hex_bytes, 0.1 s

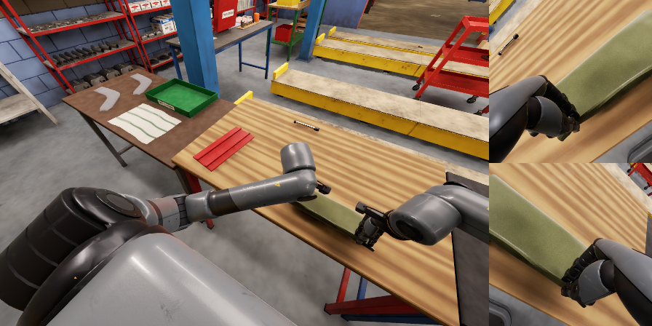R 341 542 175, -20 94 -27, 56 33 76, 0, tips 16 38 124, 24 52 125, 6 50 125, -13 47 121. L 161 539 305, -19 95 -26, -56 -32 -76, 0, tips 16 -40 125, 24 -55 126, 6 -51 125, -14 -43 56. Base. Camera 621, 0 76 65, 100 0 0

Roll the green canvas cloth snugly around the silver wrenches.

8037F18108117FB7FFFFF8008008008008008008008008008008008007FC80F8137F57F47FBFFF800800800800800800800800800800800800800800800
